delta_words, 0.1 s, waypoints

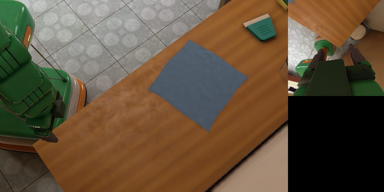R -253 803 264, 0 100 0, -10 0 -100, 83. Camera 1073, -3 92 38, 100 4 0

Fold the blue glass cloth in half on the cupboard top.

R right 21 down 1 away 8 cw 1 close 6
